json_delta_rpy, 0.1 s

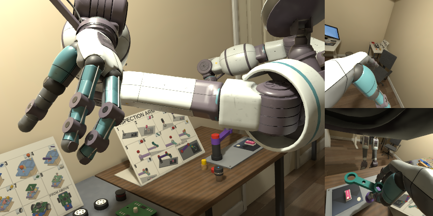R 713 -246 182, -13 -15 -98, -78 62 1, 33, tips 22 32 153, 34 84 154, 9 86 154. L -49 818 583, -8 71 -70, 99 10 0, 119, tips 21 14 152, 30 -130 154, 6 -130 154. Base. Camera -489 946 720, 79 -55 -27, -59 -80 -10

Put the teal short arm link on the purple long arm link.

{"right": {"position": {"x": 0.5, "y": -1.7, "z": -1.4}, "rotation": {"roll": -0.1, "pitch": 0.1, "yaw": 0.2}, "grip": 0.15}}
